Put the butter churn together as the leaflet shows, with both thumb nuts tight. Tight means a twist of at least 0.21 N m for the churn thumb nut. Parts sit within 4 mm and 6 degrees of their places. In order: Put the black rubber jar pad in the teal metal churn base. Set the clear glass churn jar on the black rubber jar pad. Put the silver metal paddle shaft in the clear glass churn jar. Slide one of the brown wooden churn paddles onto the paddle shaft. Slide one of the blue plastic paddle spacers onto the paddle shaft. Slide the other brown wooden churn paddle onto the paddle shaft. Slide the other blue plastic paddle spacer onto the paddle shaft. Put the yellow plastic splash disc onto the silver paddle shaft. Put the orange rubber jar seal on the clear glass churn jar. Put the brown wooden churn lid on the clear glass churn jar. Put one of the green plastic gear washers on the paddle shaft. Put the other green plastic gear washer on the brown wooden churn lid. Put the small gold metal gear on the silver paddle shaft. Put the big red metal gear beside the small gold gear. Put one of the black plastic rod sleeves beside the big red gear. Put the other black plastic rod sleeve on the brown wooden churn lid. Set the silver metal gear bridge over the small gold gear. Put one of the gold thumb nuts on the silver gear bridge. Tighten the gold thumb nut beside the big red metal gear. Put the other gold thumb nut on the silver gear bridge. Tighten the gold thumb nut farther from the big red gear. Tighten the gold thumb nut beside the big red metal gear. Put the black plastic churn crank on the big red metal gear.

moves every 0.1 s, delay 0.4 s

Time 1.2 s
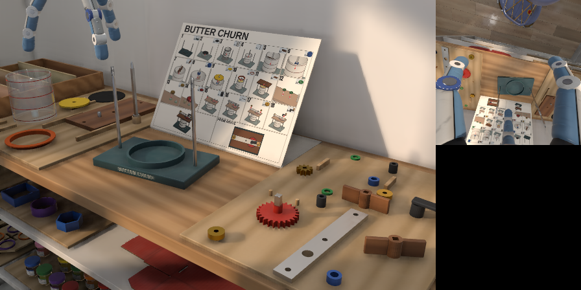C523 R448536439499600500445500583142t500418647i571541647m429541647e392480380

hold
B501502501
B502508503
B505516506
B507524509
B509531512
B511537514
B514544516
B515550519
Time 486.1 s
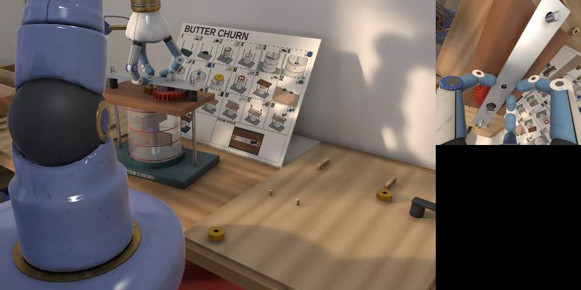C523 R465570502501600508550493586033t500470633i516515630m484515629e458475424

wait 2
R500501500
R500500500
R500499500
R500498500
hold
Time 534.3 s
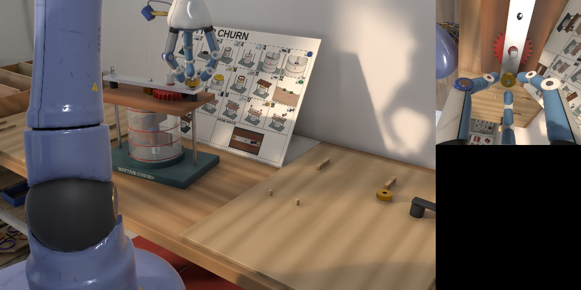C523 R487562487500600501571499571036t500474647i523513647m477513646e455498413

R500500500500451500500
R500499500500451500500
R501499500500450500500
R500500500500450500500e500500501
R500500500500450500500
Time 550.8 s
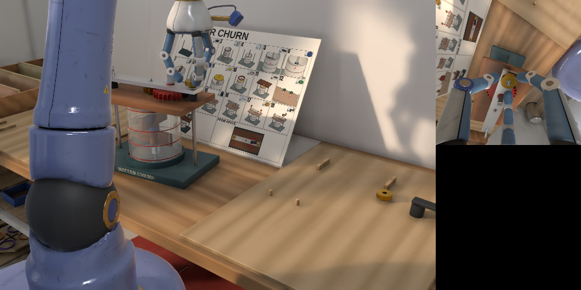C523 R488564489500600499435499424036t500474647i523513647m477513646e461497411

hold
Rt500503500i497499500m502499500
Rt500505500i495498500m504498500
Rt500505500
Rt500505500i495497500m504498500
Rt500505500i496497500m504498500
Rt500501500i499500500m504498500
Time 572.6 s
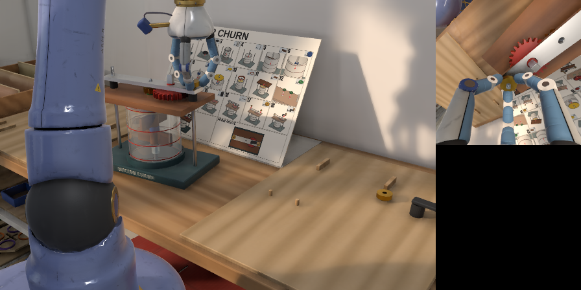C523 R488566487499600500525500597023t500480646i518509646m483509646e456498413

R499499500500505500500
R499499500500510500500
R499499500500515500500
R499499500500519500500
R499499500501523500500
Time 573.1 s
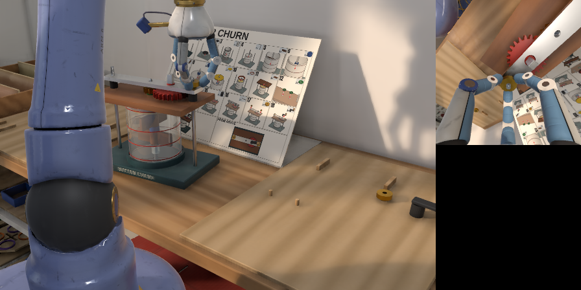C523 R487566486500600500534500594023t500480646i518509646m483509646e456498413

R499499500501525500500
R499499501500524500500e495501503
R499499501500521500500e495501504
R499498501500517500500
R500499500500512500500
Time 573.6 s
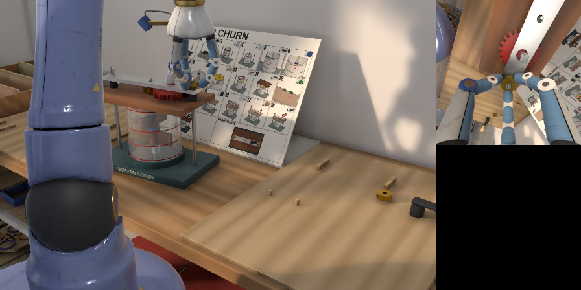C523 R487566487500600501564499576023t500480646i518509646m483509646e455498413

R500499500500507500500
hold
hold
R499499501500504500500
R499499501500509500500
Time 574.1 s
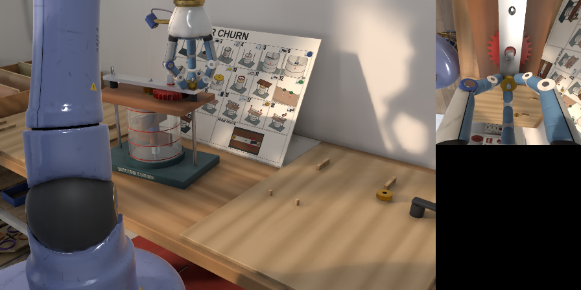C523 R487566487500600500585499552023t500480646i518510646m483509646e454498414

R500499501501515500500
R500499501501520500500
R500499501500524500500
R500499501500526500500
R500499500500524500500
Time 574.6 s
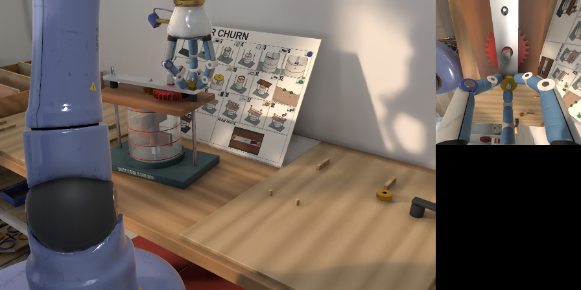C523 R486566487500600500590499543023t500480646i518509646m483509646e453498414

R500499500500522500500
R500499501500518500500
R500499501500512500500
R500499500501506500500
hold
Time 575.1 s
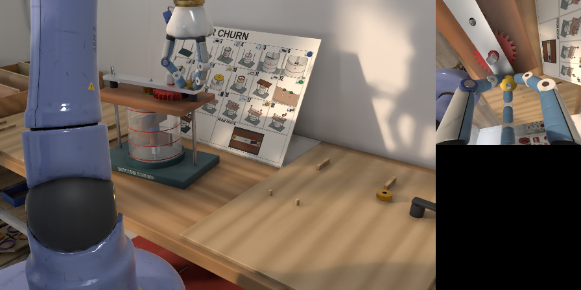C523 R486566487501600500600499500023t500480646i518509646m483509646e453498414

hold
R500499501500505500500
R500499501500510500500
R500499501500515500500
R500499501500520500500
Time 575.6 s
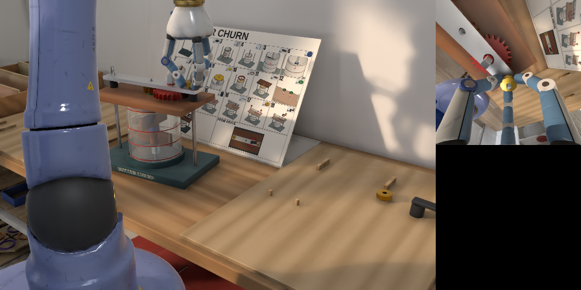C523 R486566487501600501599499485023t500480646i518509646m483509646e452498414

R500499500500524500500
R500499500500526500500
R500499500500524500500
R501499500500522500500e494501503
R500499500500517500500
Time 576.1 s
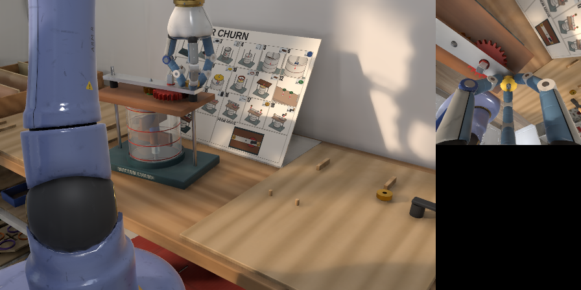C523 R486566488501600500592499460023t500480646i518509646m483509646e452499415

R500499500500512500500
R501499500500507500500
Rt500506498i492496496m505497498
hold
Rt500507497i491495495m506496497
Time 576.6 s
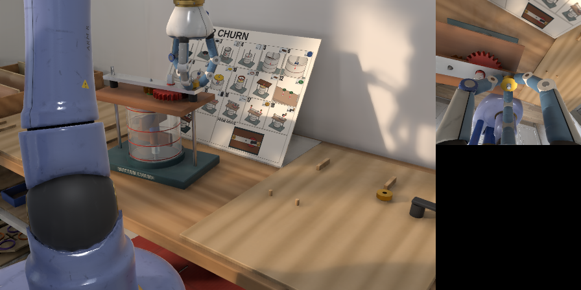C523 R486566488501600500569499428023t500480646i518509646m483509646e449499416

Rt500509497i489494495m508495496
R500499500500504500500m509495496
R500499500500510500500
R501499500500515500500t500509496
R501499500500520500500
R500499500500524500500
R500499500500526500500
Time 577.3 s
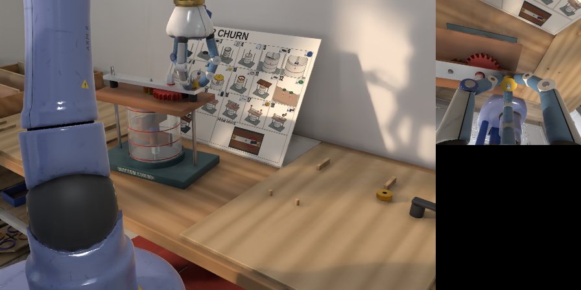C523 R486566488501600500564499424023t500480647i518510646m483509646e449499416

R500499500500524500500
R501499500500521499500
R501499500500517499500
R501499500500512500500
R501499499500507500500
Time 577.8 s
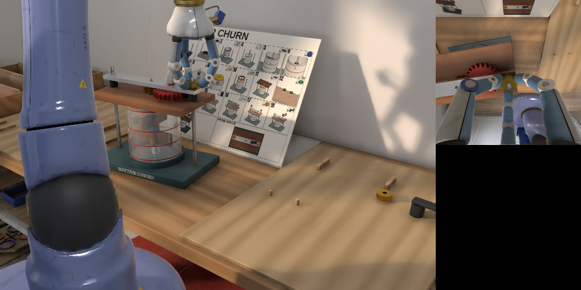C523 R486566489500600500535499407023t500481647i518510646m483510646e448500417

hold
hold
R500499500500494500500
R500499500500488500500
R501499500500482500500
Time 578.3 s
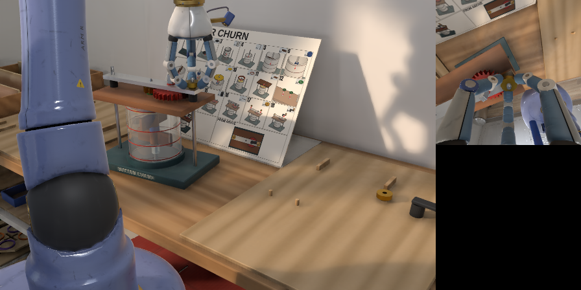C523 R487566489501600499503499400023t500481647i518510646m483510646e447500417

R501499500500477500500
R500499500500471500500
R500499500500466500500i490491494m511497495
R500499500500463500500
R500499500500461500500
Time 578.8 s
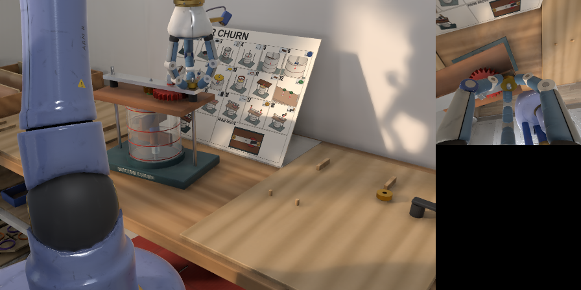C523 R487566489501600499519499402023t500481646i517511646m482508646e447500417

R500499500500461501500
R500499500500461501500
R500499500501461500500
R500499500501461500500t499508497i491491495m512498496
R500499500500461500500
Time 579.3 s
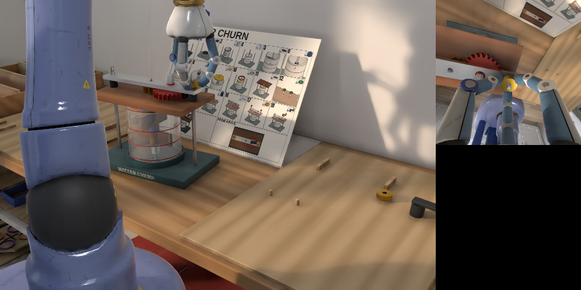C523 R486566488501600500568499427023t500481646i517511646m482509646e450499416

R501499500500461500500e501501501
R501499500500462500500
R500500501500462500500
R500500501500461500500
R500499501500461500500
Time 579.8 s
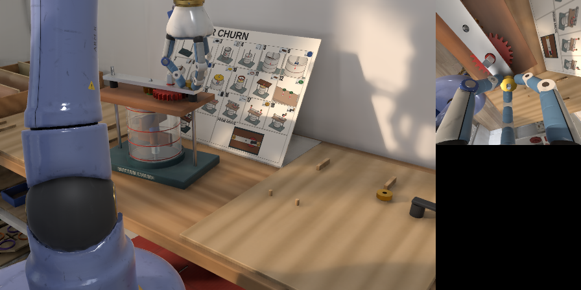C523 R486566487500600501600500492023t500481646i517510646m482509646e453498414

R500500501500462500500
R500500501500464500500
R500500501500469500500
R500500501500474500500
R499500500500480500500
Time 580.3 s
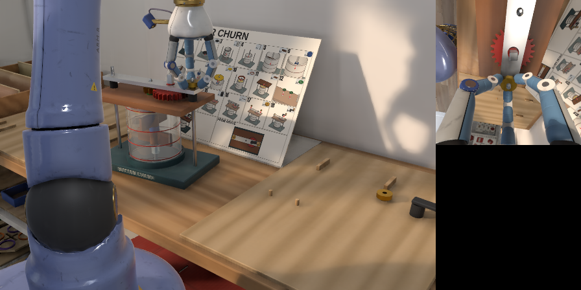C523 R487566487500600501574500567023t500481647i517510646m482509646e454498413

R500500500500486500500
R500500501500493500500
hold
hold
R499500500500496500500
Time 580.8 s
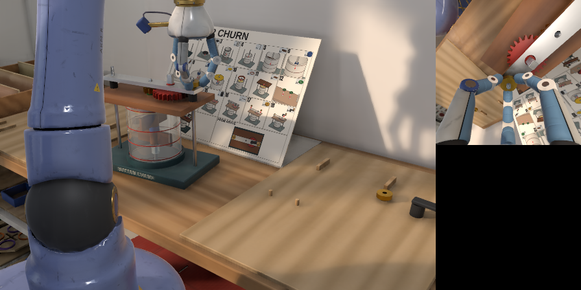C523 R487566486500600501529499596023t500481647i518510646m483509646e456498413

R499500500500490500500
R499500501500485500500
R500500501500482500500
R500500500500478501500
R499500500500475501500
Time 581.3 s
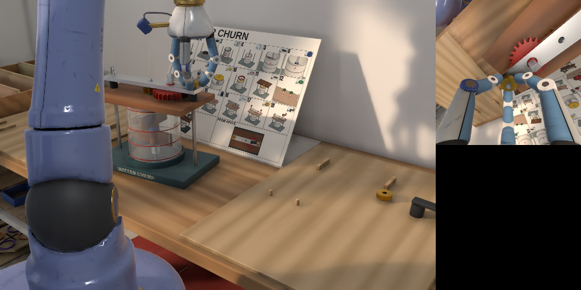C523 R488566486500600501520499598023t500481647i518510646m483509646e456498413

R499500500500477500500
R499500500500480500500
R499500500500484500500
R499500500500488500500t499508496m511499495
R499500500500494500500
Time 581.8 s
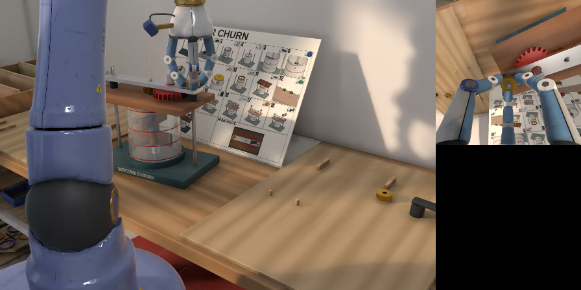C523 R488566487499600500483499599023t500481647i518509646m483509646e457498412

R499500500500498500500
hold
R499499500
Rt499506498i492494496m508499497
Rt500502499i497498499m503499499
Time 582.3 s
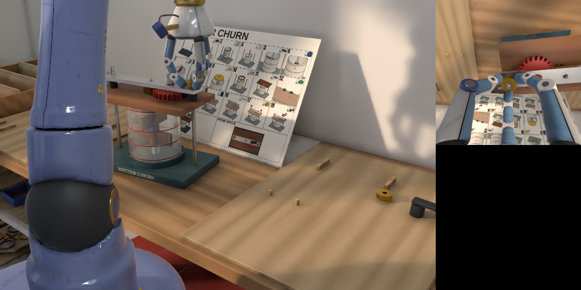C523 R488566487499600500458500591023t500481647i518509646m483509646e458498412

Rt500499500i501500500m499500500
Rt500499500i501501500m499501500
Rt500498500i502501500m499502500
Rt500498500i502501500m499502500
R500500500t500496500i503502500m497503500
hold
Ri502501500m498501500
Ri501501500
Ri501501500m499500500
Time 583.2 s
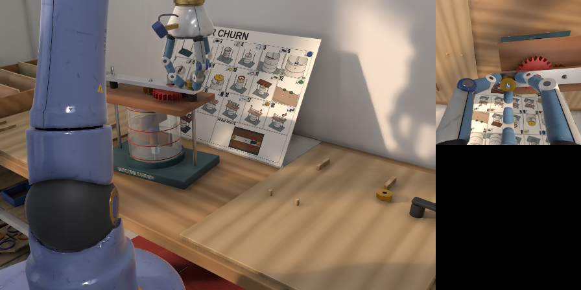C523 R488566487499600500458500591029t500477647i520511647m480511646e458498412

Rt500499500
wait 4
R500500500
hold
hold
R500495500
R500490500
R500484500
R502481499
R509483496500498500500
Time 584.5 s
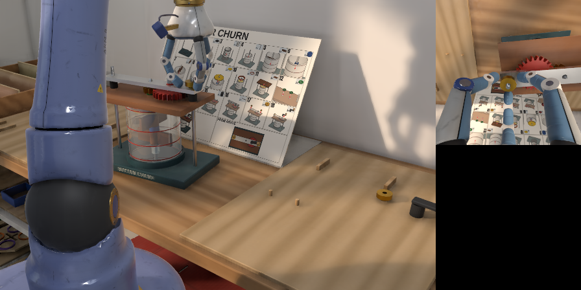C523 R488566487499600500458500591036t500473647i523513647m477513646e458498412

R518488493500495500500
R528494490500492500500
R536498488500489500500
R541502486500488500500
R542505485499488500500m499501500
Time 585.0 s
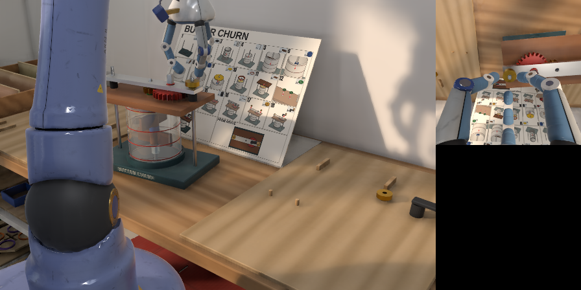C523 R490558486499600500457499590036t500473647i523513647m477513646e458497412

R542509485499488500500e510503506
R542513485500487499500t500499500i501501500e510503506
R541517485500487499500
R540520486500488499500
R539521486500488499500
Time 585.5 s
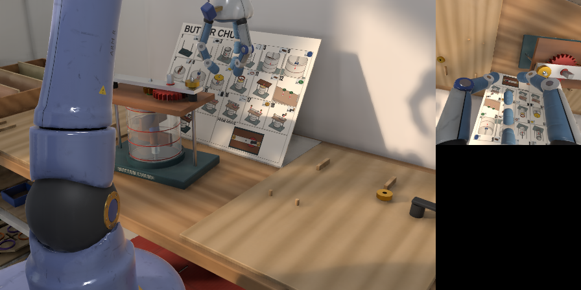C523 R509557479499600500440499580037t500473647i523513647m477513646e464498412

R539521485500488499500t500499500i501501500m499501500
R540520486500488500500
R540520486500488500500
R540521486501488499500
R539521485501488499500t500499500i501500500m499500500
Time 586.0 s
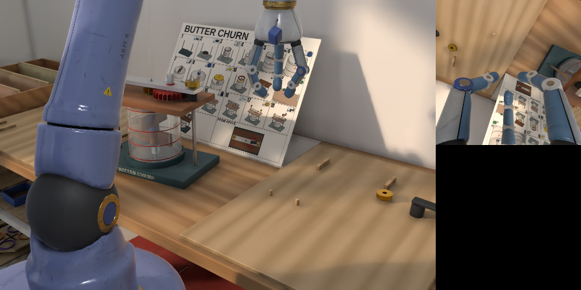C523 R531567471499600499423499563039t500472647i524514647m476514646e472501415

R539520486500487499500
R539520486500487499500
R539520486500488499500
R539520486500489499500t500499500i501501500m499501500
R535520488500489499500e524519504
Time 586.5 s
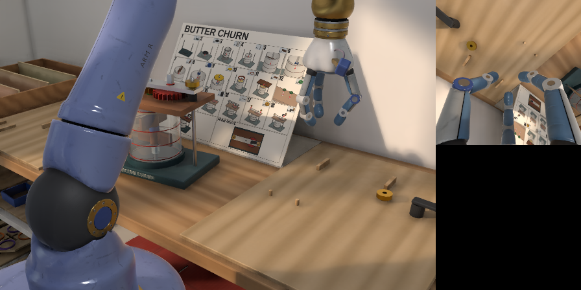C523 R551577464498600500411499546041t500472647i525514647m475514646e484507419

R528521490501490499500e520518503
R519523494501494499500e515514502
R512524496
R507522498
R503519499
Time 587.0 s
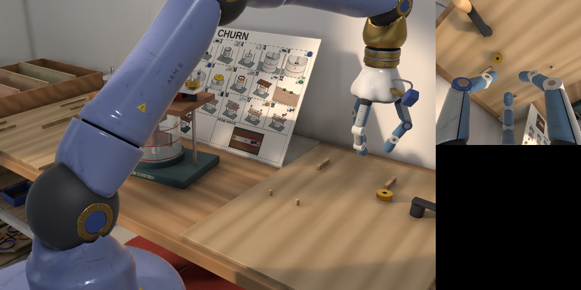C523 R572589456499600499403499524043t500470647i526515647m474515647e500517421

R501515499
R501510500
R501505500
hold
hold
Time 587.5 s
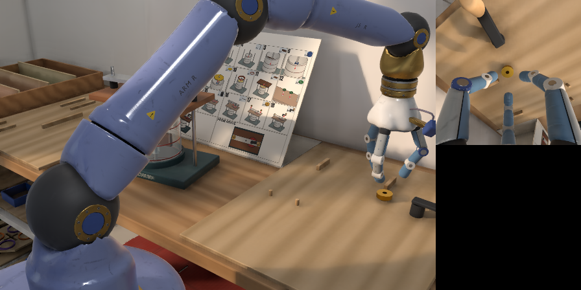C523 R580602453499600500401499517044t500470647i526515647m474515647e505523421

hold
R500503500
R500507501
R500510501
R500512501t500502500i498499500m502499500
R500512500t500504499i495497499m504497499
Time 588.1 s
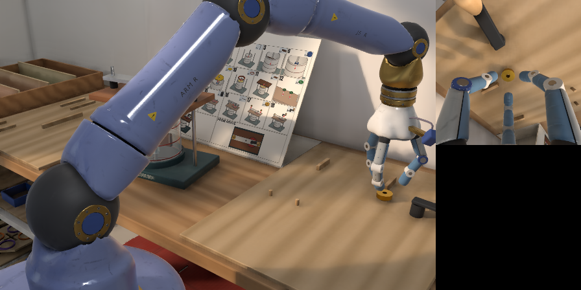C523 R580605453500600500401500517044t500470647i526515647m474515647e506524422

R500511500t500502500i498499500m502499500
R500509500t500503499i497498499m503498499
R500507500t500499500i501500500m500500501
Rt500499500
Rt500499500
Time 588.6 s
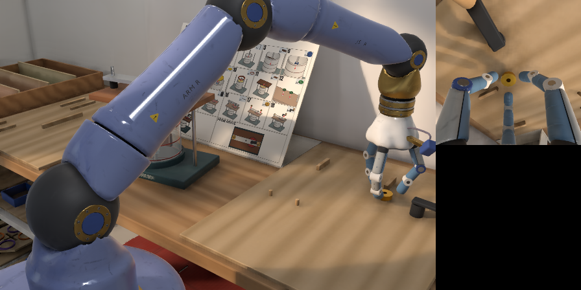C523 R580610453500600500401500517041t500472647i525514647m475514646e507525423

Rm499501500
hold
Rt500502500i498499500m502499500
Rt500504500i496498500m504498500
Rt500504500
Rt500504500i496498500m504498500
Rt500504500i496498500m504498500
Rt500504500i496498500m504498500
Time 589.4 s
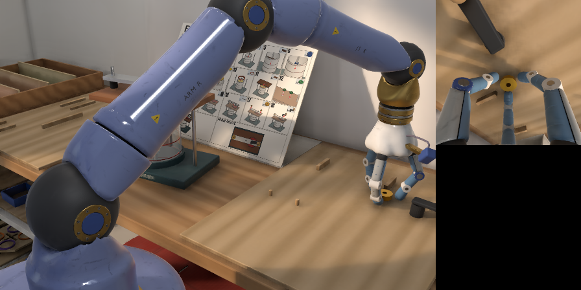C523 R580613453500600500401500517038t500473646i524513646m477513646e508526423

Rt500504500i496498500m504498500
Rt500501500i499500500m501499500
Rt500504498i494497497m506496497
Rt500508496i489494494m511493494
Rt500511495i486492493m514492493
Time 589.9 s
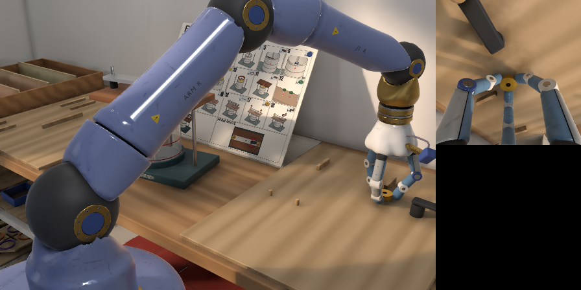C523 R580613453500600500401500517026t500479647i519511647m482511647e508526423

hold
Ri488492494m512493494
Ri489492494
hold
hold
hold
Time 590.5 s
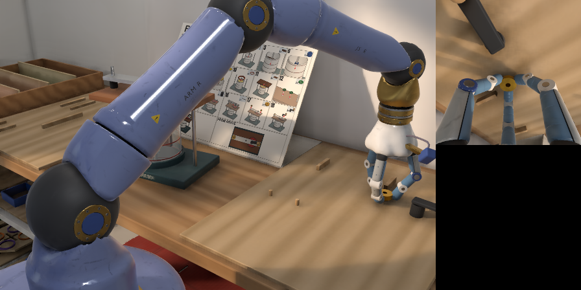C523 R580613453500600500401500517023t500480646i517510646m484510646e508526423

hold
R500496500
R500491500
R499488500
R498486500
R497482501
R495478501
R493474502
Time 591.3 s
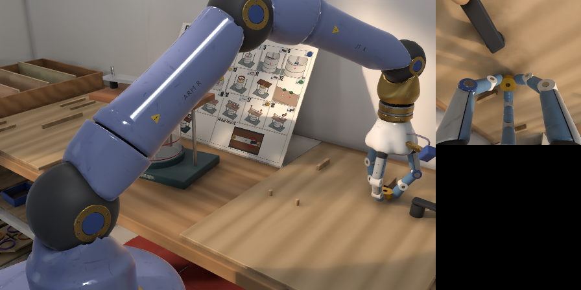C523 R580612453500600500401500517023t500480646i517510646m484510646e507525423

R490471503499499501500
R483470506500497501500i489491494
R475472509500494500500
R468473513500492500500e475481500
R464474516500490500500
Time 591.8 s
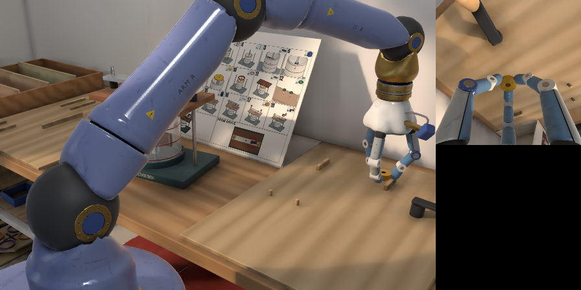C523 R578601454500600500401500517023t500480646i517510646m484510646e504521421

R462475517499490501500
R461474516499490501500
R461474517500490500500
R460475517500490501500
R461475516500490501500
